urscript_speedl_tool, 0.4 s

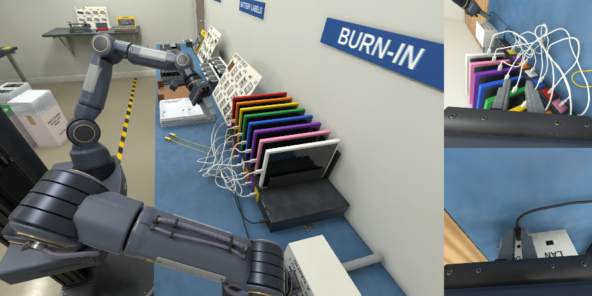R 154 566 142, 38 93 6, -16 0 99, 10. L -36 394 669, 47 62 -63, -37 79 49, 24. Base. Camera 607, 1 64 77, 100 -1 0

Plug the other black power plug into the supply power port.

speedl(in_tool([-0.025, -0.010, 0.012, -0.07, 0.01, -0.16]), a=5) # right
rq_move(241) # right
speedl(in_tool([0.000, 0.000, 0.000, 0.00, 0.00, 0.00]), a=5) # left
rq_move(200) # left
set_base([0.000, 0.000, 0.000])
